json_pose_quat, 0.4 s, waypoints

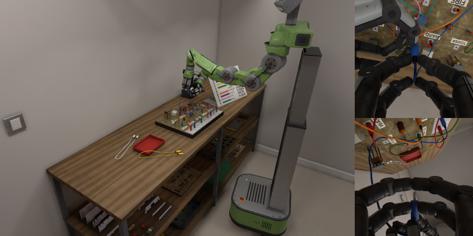R 632 44 206, 15 89 -42, -90 30 31, 0, tips 18 -7 129, 18 4 129, -18 12 130, -18 -11 130. L 665 46 257, 15 -5 -99, 5 100 -5, 5, tips 18 12 147, 18 -10 147, -18 -8 147, -18 9 148. Base. Camera 45 1688 921, 35 -81 -47, -92 -39 0
{"right": {"position": [0.632, 0.044, 0.206], "rotation": [0.344, -0.423, 0.729, 0.414], "gripper": 0.000, "thumb": [0.018, -0.007, 0.129], "index": [0.018, 0.004, 0.129], "middle": [-0.018, 0.012, 0.130], "ring": [-0.018, -0.011, 0.130]}, "left": {"position": [0.665, 0.046, 0.257], "rotation": [0.073, 0.022, 0.997, -0.025], "gripper": 0.005, "thumb": [0.018, 0.012, 0.147], "index": [0.018, -0.010, 0.147], "middle": [-0.018, -0.008, 0.147], "ring": [-0.018, 0.009, 0.148]}, "base": [0.000, 0.000, 0.000]}

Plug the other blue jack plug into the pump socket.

{"right": {"position": [0.632, 0.044, 0.207], "thumb": [0.018, -0.002, 0.126], "index": [0.018, -0.007, 0.123], "middle": [-0.018, 0.001, 0.124], "ring": [-0.018, 0.000, 0.123]}, "left": {"position": [0.665, 0.047, 0.257], "rotation": [0.074, 0.020, 0.997, -0.029], "gripper": 0.000, "thumb": [0.018, 0.005, 0.145], "index": [0.018, -0.003, 0.145], "middle": [-0.018, 0.002, 0.144], "ring": [-0.018, -0.003, 0.144]}}
